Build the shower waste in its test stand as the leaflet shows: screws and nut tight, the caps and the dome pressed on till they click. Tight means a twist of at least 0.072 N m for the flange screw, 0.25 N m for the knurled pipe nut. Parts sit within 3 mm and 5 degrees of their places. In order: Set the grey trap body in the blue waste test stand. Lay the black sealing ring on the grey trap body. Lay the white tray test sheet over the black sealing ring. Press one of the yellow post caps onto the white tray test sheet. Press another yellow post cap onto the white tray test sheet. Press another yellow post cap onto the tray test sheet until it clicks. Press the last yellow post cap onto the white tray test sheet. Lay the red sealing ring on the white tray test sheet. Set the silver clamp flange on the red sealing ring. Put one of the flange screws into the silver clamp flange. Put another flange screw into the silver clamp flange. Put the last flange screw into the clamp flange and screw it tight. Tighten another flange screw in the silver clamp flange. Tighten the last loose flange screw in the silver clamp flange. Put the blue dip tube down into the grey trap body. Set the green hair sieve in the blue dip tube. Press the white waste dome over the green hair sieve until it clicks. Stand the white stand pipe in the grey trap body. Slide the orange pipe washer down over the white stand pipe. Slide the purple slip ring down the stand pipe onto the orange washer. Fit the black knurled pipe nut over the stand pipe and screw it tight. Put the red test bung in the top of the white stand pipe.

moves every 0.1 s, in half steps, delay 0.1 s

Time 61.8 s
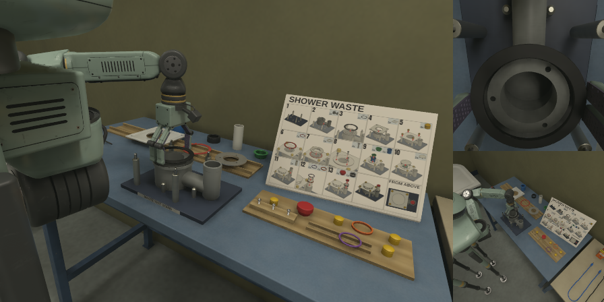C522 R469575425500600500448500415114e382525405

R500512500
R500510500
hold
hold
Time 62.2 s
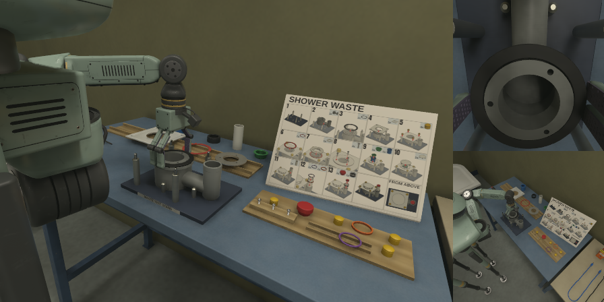C522 R469577425500600500448500415114e382526406

R500502500500500500514
hold
hold
hold
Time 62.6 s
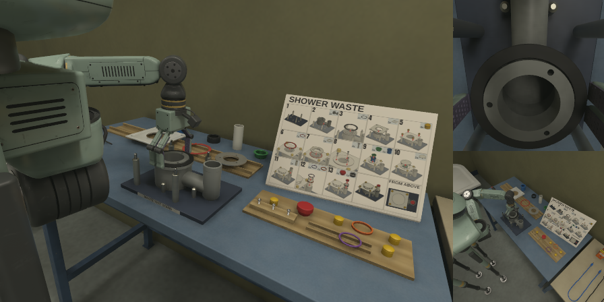C522 R469578425500600500448499415120e381526406

hold
hold
R500484500
R500466500
R496446507
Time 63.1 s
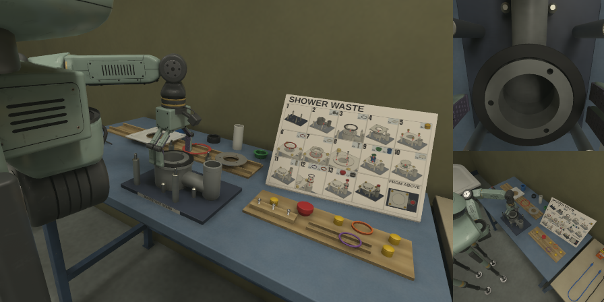C522 R469574425500600500448500415120e382525405

R489438520499500502460
R473448550500500500460
R458466583500500500460
R444490606500500500460
